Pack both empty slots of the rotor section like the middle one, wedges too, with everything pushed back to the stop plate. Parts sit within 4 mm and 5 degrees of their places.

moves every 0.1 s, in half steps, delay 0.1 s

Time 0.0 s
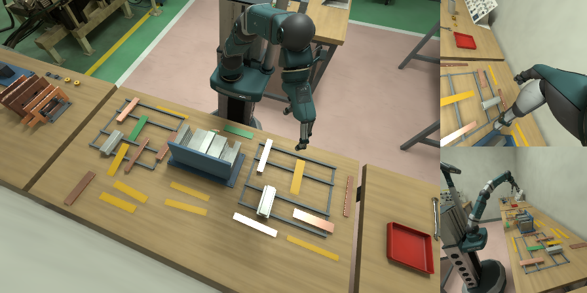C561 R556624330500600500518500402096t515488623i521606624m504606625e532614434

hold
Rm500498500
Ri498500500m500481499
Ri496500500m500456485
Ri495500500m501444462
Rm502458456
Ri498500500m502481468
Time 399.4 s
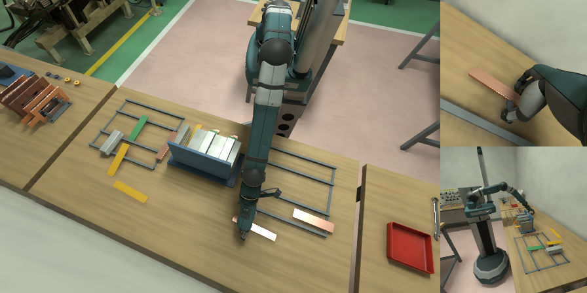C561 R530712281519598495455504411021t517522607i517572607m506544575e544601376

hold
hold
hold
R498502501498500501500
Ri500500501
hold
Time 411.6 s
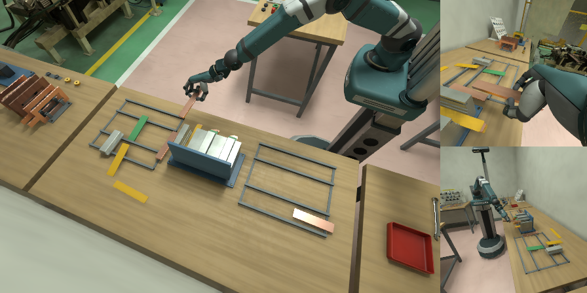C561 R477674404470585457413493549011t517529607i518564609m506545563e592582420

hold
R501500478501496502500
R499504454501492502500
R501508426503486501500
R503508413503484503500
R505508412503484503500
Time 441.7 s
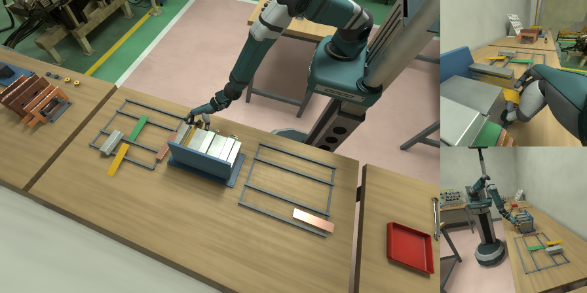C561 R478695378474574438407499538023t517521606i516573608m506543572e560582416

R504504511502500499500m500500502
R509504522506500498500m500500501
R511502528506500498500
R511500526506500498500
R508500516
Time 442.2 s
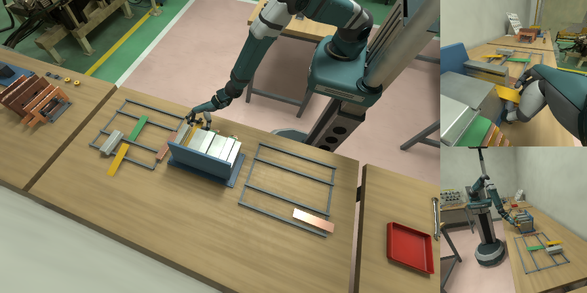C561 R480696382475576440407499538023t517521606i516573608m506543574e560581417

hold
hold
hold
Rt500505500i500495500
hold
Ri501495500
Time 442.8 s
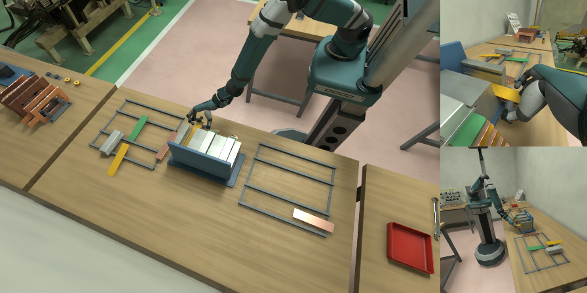C561 R481696383475577441407499538020t517523606i517571608m506543574e560580418

Ri501495500
Ri501495500
Rt500497500i501495500
Rt500499500i500498499
Rt500500499i500498498m500500497
R499500496t500502499i500498498
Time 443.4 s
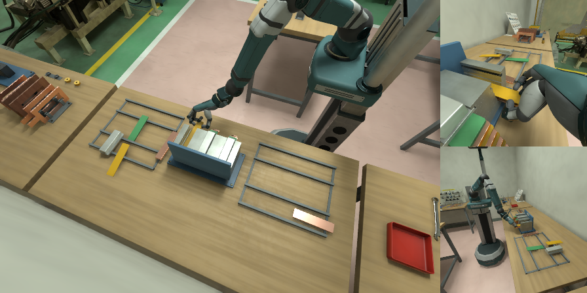C561 R480696383475577441407499538016t517524607i518566608m506543574e560580418

R497498492i500497498m500500497
R496498487498500501500t500502500m500500497
R494498481494500502500t501500500i500498499m500500497
R492498482m500500497
R493498485496500501500i501496499m500500497
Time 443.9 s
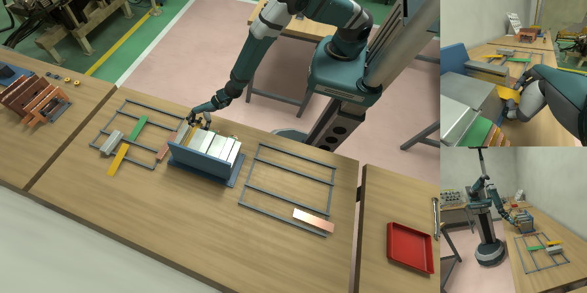C561 R479696380475576440407499538015t517526606i517567608m506544569e560581417

R496498489t499500500i500497499m500500497
R497500491496500501500i500498499m500501498
R497500492
Rt500501500i501497499
Rt500501499m500500499
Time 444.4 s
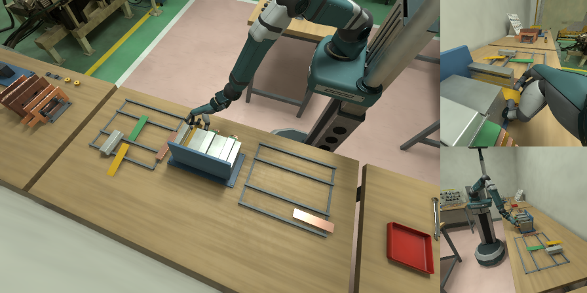C561 R478696378474574438408500538015t517525606i517566607m506544566e560582416

hold
Rt500501499
Rt500501500i500498499
Rt500500501i499500500m500500501
Rt500498500i500502500
R501500502t500495501i500504500
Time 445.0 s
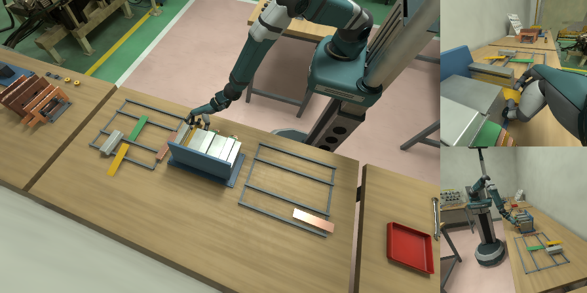C561 R478696378474574438407500538015t517526606i517567608m506544565e560582416

Rt499492500i499510500m500500502
Ri499508500m500499505
R501500502m500500506
Rm500500506
Rm500500504
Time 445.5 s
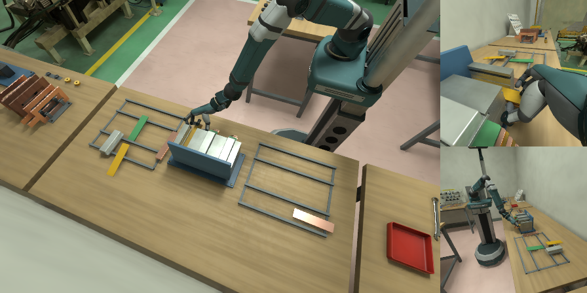C561 R478696378474574438408500538027t516518606i517576608m506543570e560582416

hold
hold
R507494515503500501500
R511486526
R509464522502502499500
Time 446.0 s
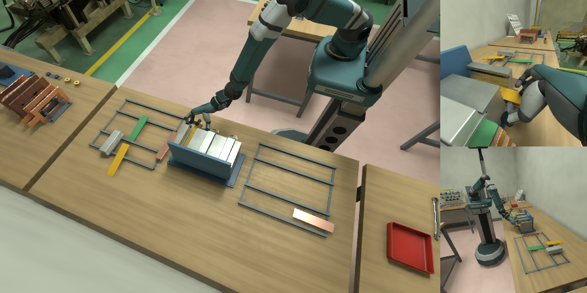C561 R479695380474575439408499538028t516517606i517576608m506543574e560582416

R503446509
R501444502500500500500
R500456500
R500476500
hold
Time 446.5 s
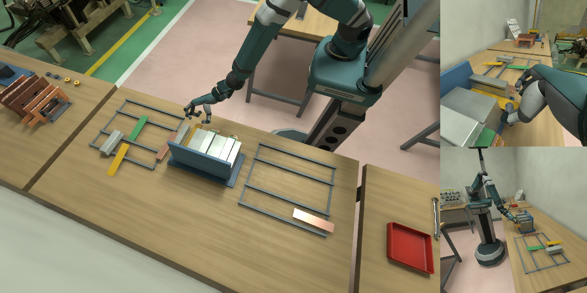C561 R480684382473575439408498539028t516517606i517576608m506543574e565572419

hold
R500498500
hold
Rt501498504i499503506
Rt504491512i498512514
Rt500481517i498523516
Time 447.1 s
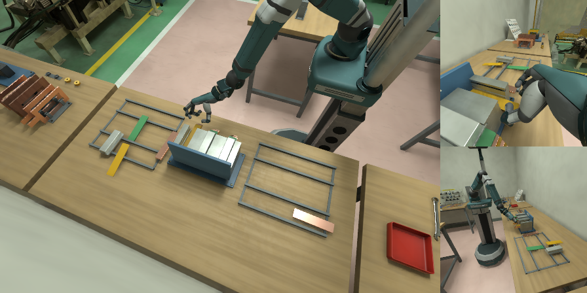C561 R480683382473575439408499539028t516517607i516577609m506543574e565572419

Rt498476513i500524509
Rt498480505
Rt499489499i501506499
Rt499495499
hold
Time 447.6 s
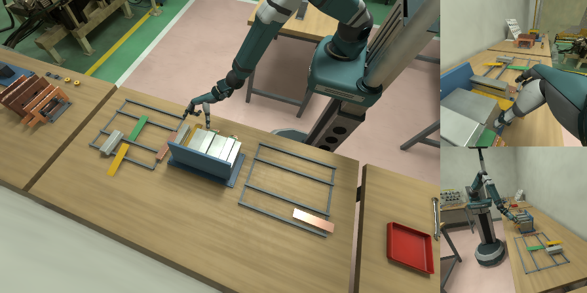C561 R480683382473575439408499539069t516490624i515605624m506543574e565572419

hold
hold
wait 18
R499484515508498497500t500510502i500490502
R496468533515496495500t500516502i500483502
R495462556524492490500t500515501i500484501
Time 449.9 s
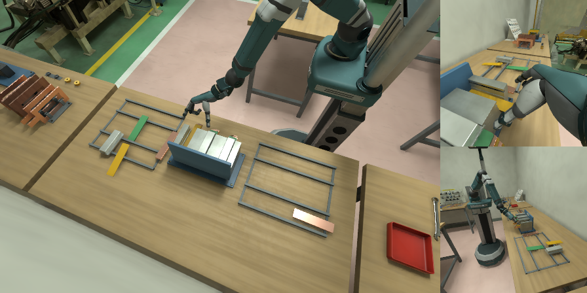C561 R479681384475577442407498538064t515493624i515600625m506543574e566571420

R496468571532490487500t500510500i500489500
R496470577533488485500t500509500i500489500
R497472579532486483500t500512500i500488500
R499470580532484481500t500511500i500489500
R502472583532482481500t500509500i500495500
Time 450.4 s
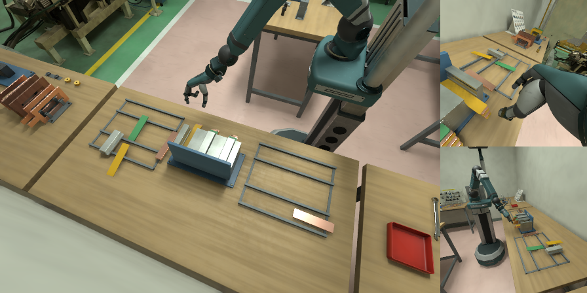C561 R479674402490592462404501528034t515512625i515579626m506543574e571562428

R504472583529480480500t500500499i500497500
R504472583527480479500t500507498i501489498m500500498
R507472580525480479500t500500499i500497500m500500501
R510474581524478477500t501509499i501491498m500500499
R513472582522476476500t500500501i499505501m500500501
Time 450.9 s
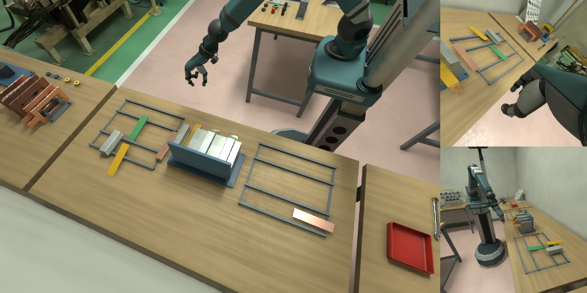C561 R482667424512598486402514512022t515519624i516570625m506543573e574557436

R514472582519474475500m500500501
R518472578517474475500
R519474576515474476500
R518478566510478478500
R514484550507482483500
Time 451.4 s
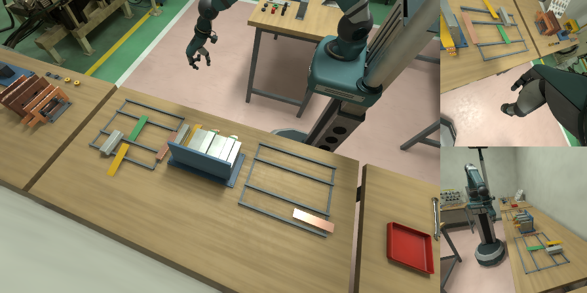C561 R487660444533594506406534494024t515520624i515574626m506543574e574557443

R509490528503490491500
hold
hold
hold
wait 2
B501500504
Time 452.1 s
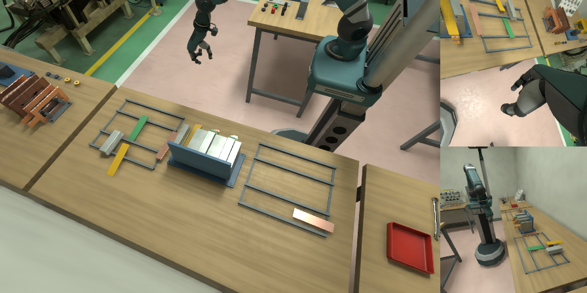C561 R489659449538592510409539489024t515520624i515574626m506543574e573558445

B503500514
B506500528
R499502498 B509500543
R499500498500498500500 B512501555
R499500498 B515501566
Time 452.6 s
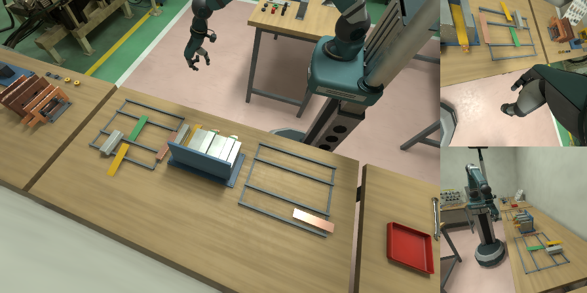C561 R486659436537592514410539481024t515520624i515574626m506543574e571558441

R499500498 B517501573
B517501576
B517501578
B517501575
B516501570
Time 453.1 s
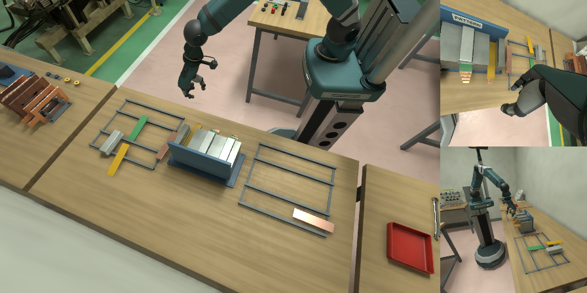C561 R483659396532592523418539458024t515520624i515574626m506543574e564558424

B514501562
B511501551
B508501536
R501498502 B505500521
B504500509
